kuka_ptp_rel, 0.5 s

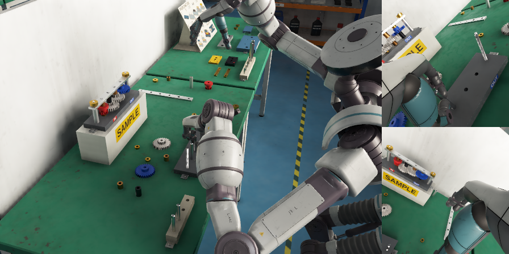R joints 134 37 -52 109 73 -115 61, 684 -118 371, 0 0 -100, 100 0 0, 119, tips 21 -13 152, 30 130 154, 6 130 155. L joints 87 48 -40 131 55 -86 36, 660 125 54, 9 -5 -100, -89 45 -10, 0, tips 24 -42 133, 28 -67 136, 9 -56 79. Torso joints 281. Base. Camera 265 1194 877, 30 -78 -55, -93 -36 0

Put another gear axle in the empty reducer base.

L: PTP_REL {A1 0.97, A2 -0.27, A3 0.35, A4 -0.07, A5 0.84, A6 -0.90, A7 0.10}
L: GRIP(1.1)
L: SET_thumb({thumb_x -1.0, thumb_y 6.5, thumb_z 1.8})
L: SET_index({index_x -0.9, index_y -5.4, index_z 2.4})
